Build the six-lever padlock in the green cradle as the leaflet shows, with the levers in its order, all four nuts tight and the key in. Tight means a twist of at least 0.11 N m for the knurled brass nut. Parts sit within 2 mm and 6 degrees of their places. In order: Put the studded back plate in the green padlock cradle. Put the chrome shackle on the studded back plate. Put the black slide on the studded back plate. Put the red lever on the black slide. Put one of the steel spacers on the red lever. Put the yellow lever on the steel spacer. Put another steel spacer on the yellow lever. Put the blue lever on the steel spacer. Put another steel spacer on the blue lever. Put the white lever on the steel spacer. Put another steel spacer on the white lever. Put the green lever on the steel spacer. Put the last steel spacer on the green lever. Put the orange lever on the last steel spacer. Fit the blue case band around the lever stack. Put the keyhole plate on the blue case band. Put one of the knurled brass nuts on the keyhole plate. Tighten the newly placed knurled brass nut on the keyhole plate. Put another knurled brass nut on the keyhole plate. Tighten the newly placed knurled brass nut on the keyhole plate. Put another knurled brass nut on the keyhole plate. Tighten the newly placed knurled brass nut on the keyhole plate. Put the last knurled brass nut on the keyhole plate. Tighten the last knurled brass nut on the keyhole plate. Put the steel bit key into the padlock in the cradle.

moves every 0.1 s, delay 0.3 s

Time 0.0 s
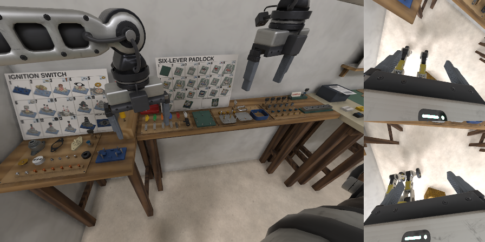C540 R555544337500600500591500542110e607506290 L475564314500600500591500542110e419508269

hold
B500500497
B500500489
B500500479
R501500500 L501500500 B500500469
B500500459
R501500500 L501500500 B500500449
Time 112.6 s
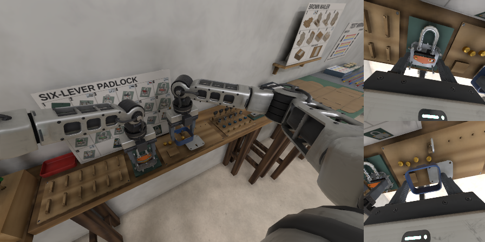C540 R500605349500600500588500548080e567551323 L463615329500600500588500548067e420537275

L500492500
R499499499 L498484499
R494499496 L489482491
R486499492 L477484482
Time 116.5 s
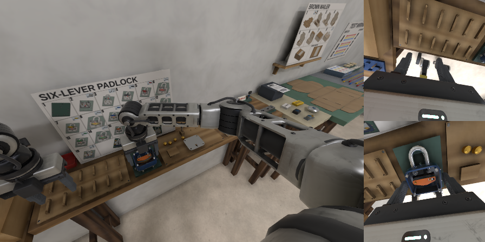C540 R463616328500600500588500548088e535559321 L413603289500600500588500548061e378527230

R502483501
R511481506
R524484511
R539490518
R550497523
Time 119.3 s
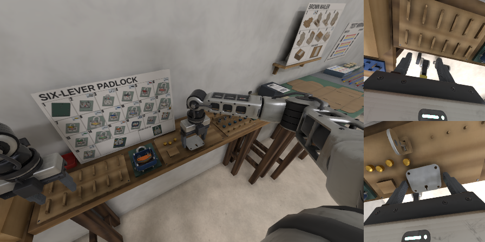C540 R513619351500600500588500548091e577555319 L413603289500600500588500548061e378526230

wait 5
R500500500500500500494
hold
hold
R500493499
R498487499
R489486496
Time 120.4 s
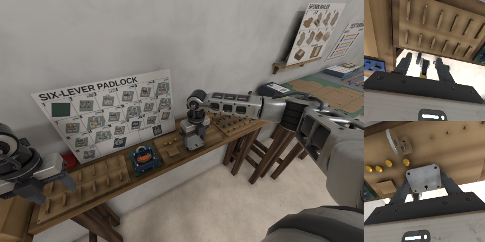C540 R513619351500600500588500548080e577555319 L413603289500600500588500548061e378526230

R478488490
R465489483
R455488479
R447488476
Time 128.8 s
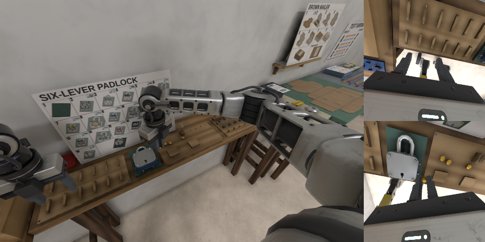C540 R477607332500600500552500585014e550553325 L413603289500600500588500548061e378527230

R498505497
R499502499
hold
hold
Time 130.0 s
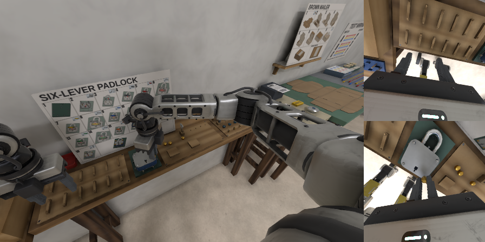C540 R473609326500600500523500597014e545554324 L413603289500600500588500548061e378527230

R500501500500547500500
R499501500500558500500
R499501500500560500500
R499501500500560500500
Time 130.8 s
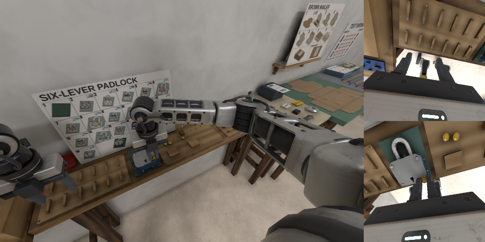C540 R473611325500600500595500530013e545559322 L413603289500600500588500548061e378527230

R499501501501560500500
R499501501501560500500
R499501501500560500500
R499501501500560501500
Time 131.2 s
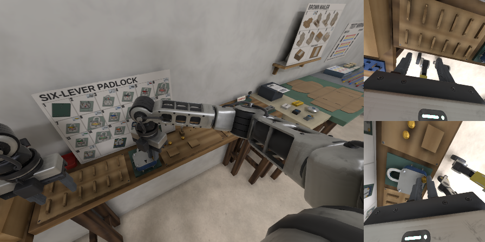C540 R473611326500600500583499445013e544564321 L413603289500600500588500548061e378527230

R499501501501560500500e500504498
R499501501500560500500
R500501501500560500500e501500500
R500501501501560500500
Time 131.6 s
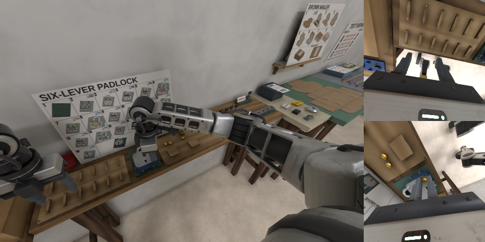C540 R473611326500600500509500400013e544568318 L413603289500600500588500548061e378527230

R500501501501560500500e501499501
R500501501500560500500
R500501501500555500500e501498501
R500501501500534500500
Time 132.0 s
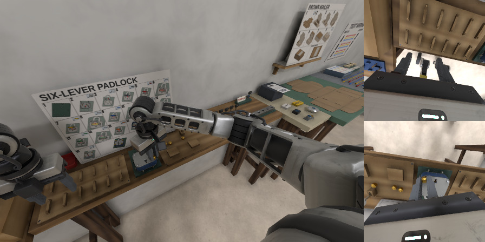C540 R473611326500600500427500431013e543569318 L413603289500600500588500548061e378527230

R500501501500513500500
hold
hold
R500501501500475500515
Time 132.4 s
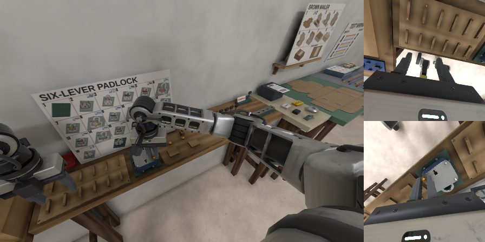C540 R473611326500600500400500498013e544568318 L413603289500600500588500548061e378527230

R499501500500450500506
R500502500500441500500
R500500500500440501500
R500500500500440501500
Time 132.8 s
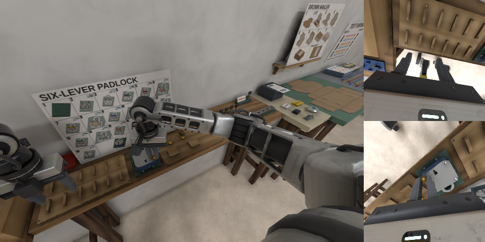C540 R473611326500600500401500486013e544568319 L413603289500600500588500548061e378527230

R500500500500441500500
R500500500500441500500
R500500500500441500500
R500500500500441500500
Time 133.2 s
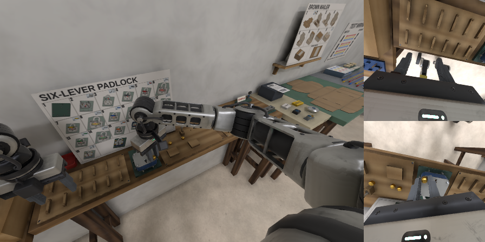C540 R473612326500600500449500414019e545563321 L413603289500600500588500548061e378527230

R500500500500441500500
R500500501500441500500
R500500501500440500500
R500500500499440500500
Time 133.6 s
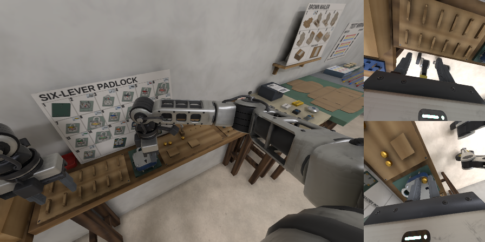C540 R473612326500600500535500406019e545558323 L413603289500600500588500548061e378527230

R500500500500441500500
R500500500500441500500
R500500500500441500500
R500500500500441500500
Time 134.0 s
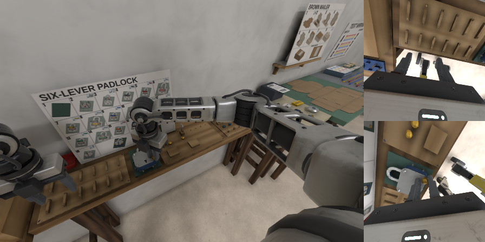C540 R473612326500600500595500470019e545554324 L413603289500600500588500548061e378527230

R500500500500441500500
R500500500500441500500
R500501500500449500488
R500500500500490500500
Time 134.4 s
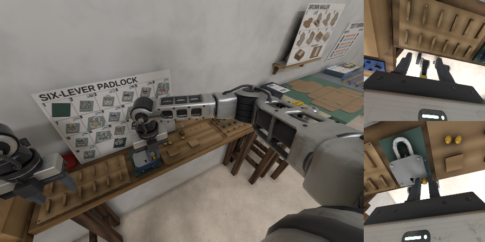C540 R473612326500600500583500555019e545551325 L413603289500600500588500548061e378527230

R500500500500535500500
R500500500500555500500
R500500500500559500500
R500500500500560500500
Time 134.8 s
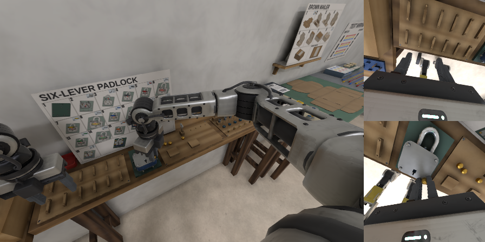C540 R473612326500600500539500592014e545549325 L413603289500600500588500548061e378527230

R500500500499559500500
R499500500499559500500
R499500500500559500500e500511497
R499500500501559500500
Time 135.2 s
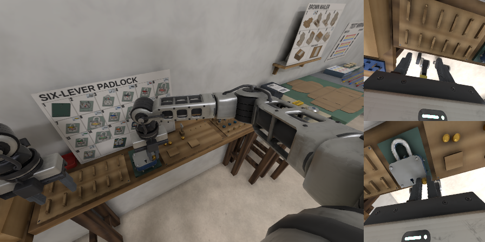C540 R473612326500600501595500530014e545552325 L413603289500600500588500548061e378527230

R499500500500560500500
R499500500500560500500
R499500500500559500500
R499500501501559500500
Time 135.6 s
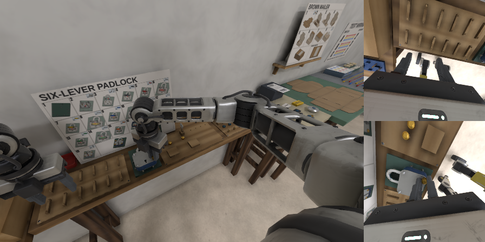C540 R473612326500600500583500444014e545556324 L413603289500600500588500548061e378527230

R499500501501559500500
R499500501500559501500
R499500501501560501500
R499500501501560500500
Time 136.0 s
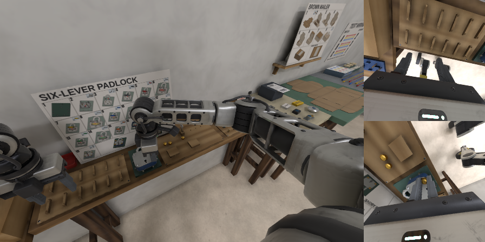C540 R473612326501600500508500400014e545559322 L413603289500600500588500548061e378527230

R499500501500559500500
R499500501500559500500
R499500501501551500515e497512494
R499500502501510500506
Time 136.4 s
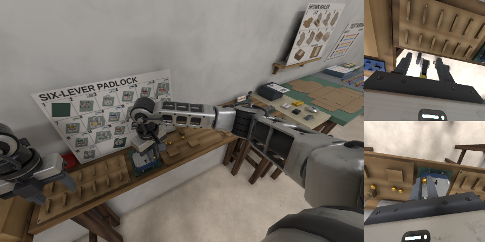C540 R473612326500600500427500432014e545563321 L413603289500600500588500548061e378527230

R500500501500465500500
R500500500500445500500
R500500500500441500500
R500500500500440500500
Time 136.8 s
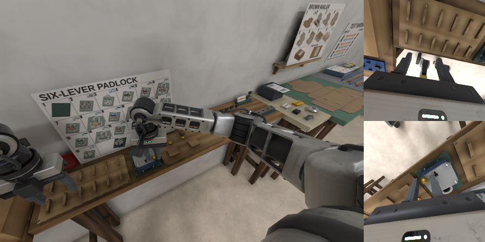C540 R473612326500600500401500483023e544567319 L413603289500600500588500548061e378527230

R501500500500440500500
R500500500500441500500
R500500500500441500500
R500500500500441500500
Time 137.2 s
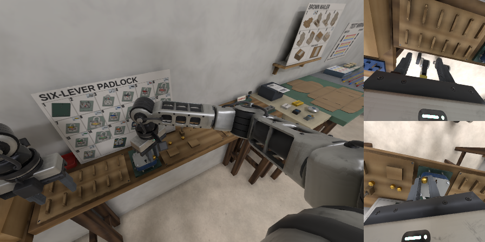C540 R473612326500600500449500414020e545562321 L413603289500600500588500548061e378527230

R500499500499441500500
R500500500499441500500
R500500500500441500500
R500500500500441500500
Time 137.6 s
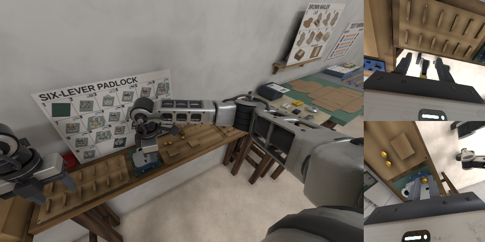C540 R473612326500600501536500407020e545558323 L413603289500600500588500548061e378527230

R500500500500440500500
R500500500500440500500
R500500500500441500500
R500500500500441500500
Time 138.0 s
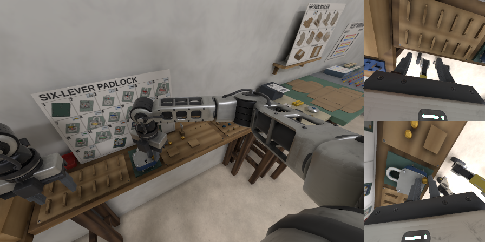C540 R473612326500600500595500469020e545554324 L413603289500600500588500548061e378527230

R500500501500441500500
R500500500500441500500
R500500500500445500500
R500499500500465500500
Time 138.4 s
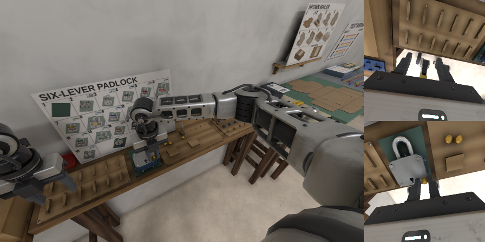C540 R473612326500600500583500555020e545551325 L413603289500600500588500548061e378527230

hold
hold
hold
R500501500500525500488
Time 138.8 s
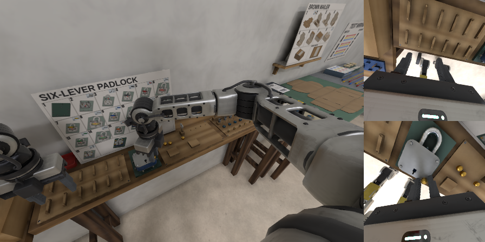C540 R473612326500600500524500597020e545549325 L413603289500600500588500548061e378527230

R500501500500550500500
R500500500500559500500
R500500500500559500500
R500500500500559500500
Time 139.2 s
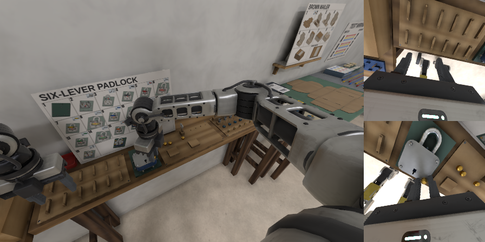C540 R473612326500600500537500593014e545549325 L413603289500600500588500548061e378527230

R500500500500559500500e500511497
R499500499500559500500
R499500499500559500500
R499501500500559501500
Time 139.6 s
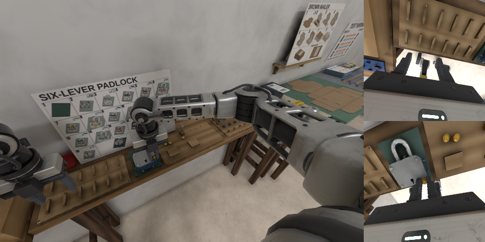C540 R473612326500600500595500530014e545551325 L413603289500600500588500548061e378527230

R499501500500560501500
R499501500500560500500
R499501500500559500500
R499501500500559501500
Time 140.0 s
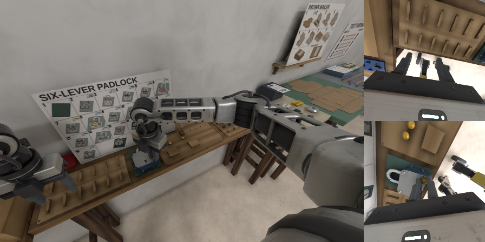C540 R473612326500600500583500445014e545556324 L413603289500600500588500548061e378527230

R499501501500559501500
R499501501500559500500
R499501501500560500500
R499501501501560500500
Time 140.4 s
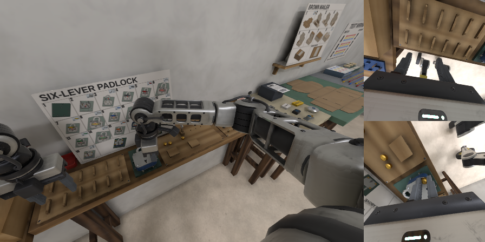C540 R473612326501600500508500400014e545559322 L413603289500600500588500548061e378527230

R499501501501559500500
R499501501501559500500
R499501501501551500515
R499501501500510500506
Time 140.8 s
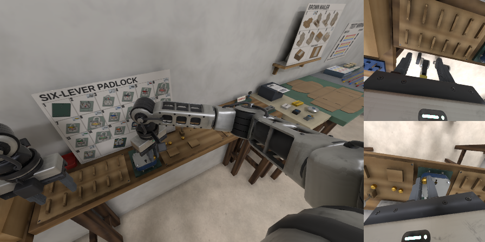C540 R473612326500600500427500432014e545563321 L413603289500600500588500548061e378527230

R499500501500465500500
R500500501500444500500
R501500500500441500500
R501500500500441500500
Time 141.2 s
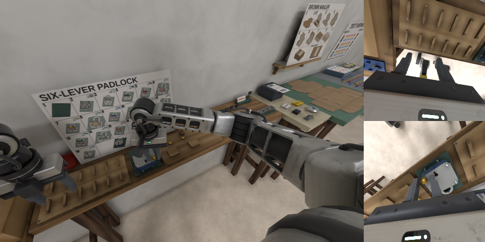C540 R473612326500600500401500483021e544566319 L413603289500600500588500548061e378527230

R500499500500441501500
R500500500500441501500e501494503
R500500500500441500500
R500500500500440500500
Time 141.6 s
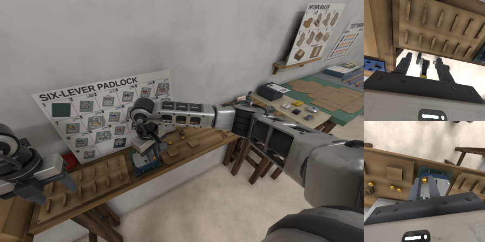C540 R473612326501600500449500414020e545561322 L413603289500600500588500548061e378527230

R500499501500440500500
R500500500500441500500
R500500500500441500500
R500500500500441500500
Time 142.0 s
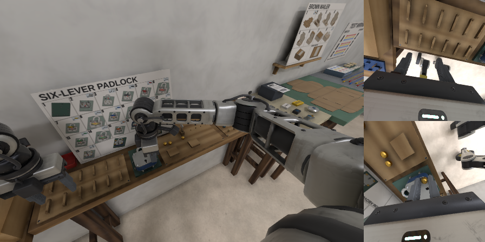C540 R473612326500600500536500407020e545558323 L413603289500600500588500548061e378526230

R500500500500441500500
R500500500500441500500
R500500500500441500500
R500500500500441500500
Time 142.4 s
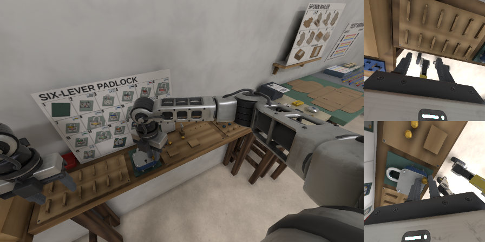C540 R473612326500600500595500470020e545554324 L413603289500600500588500548061e378526230

R500500500500449500488
R500500500500490500500
R500500500500535500500
R500500500500555499500
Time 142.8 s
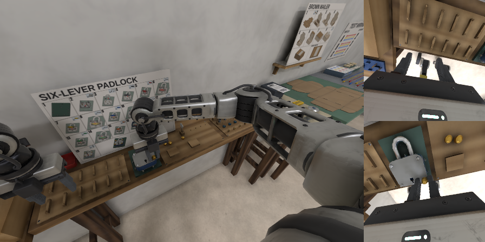C540 R473612326500600500583500555020e545551325 L413603289500600500588500548061e378526230

R500500500500559500500
R499500500500560500500
R499500500500559500500
R499500500500559501500
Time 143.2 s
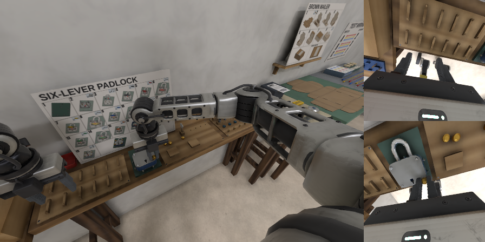C540 R473612326500600500595500530014e545552325 L413603289500600500588500548061e378526230

R499500500500559501500
R499500500500559500500e500512496
R499500500500560500500
R499501500500560501500
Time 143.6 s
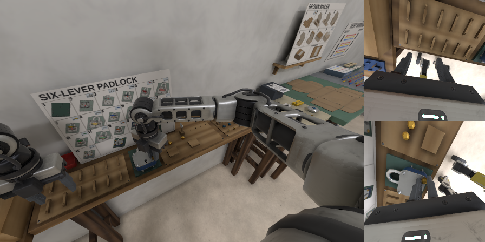C540 R473612326500600500583500444014e545555324 L413603289500600500588500548061e378526230

R499501500500559501500
R499501500500559500500
R499501501500559500500
R499501501500559500500
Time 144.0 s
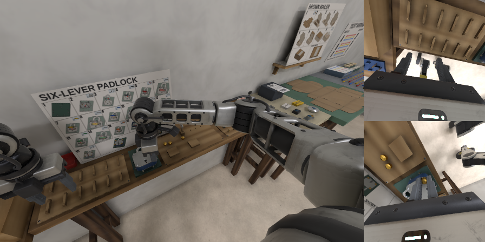C540 R473612326500600500508500400014e545559322 L413603289500600500588500548061e378527230

R499501501501560500500
R499501501501560500500
R499501501500555500500
R499500501500534500500
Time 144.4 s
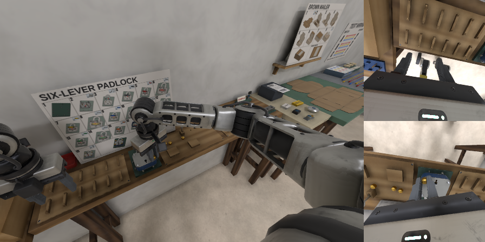C540 R473612326500600500428500431014e545563321 L413603289500600500588500548061e378527230

R499500501500512500500
hold
hold
R499500501501475501514
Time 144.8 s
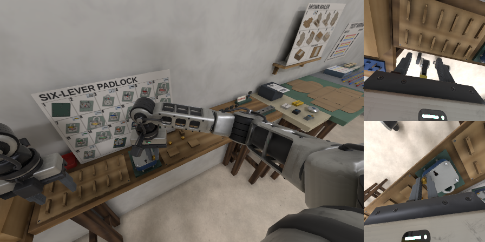C540 R473612326500600500400500498014e544567319 L413603289500600500588500548061e378527230

R499500501501450501506
R500501501500441500500
R501500500500441500500
R501500500500441500500
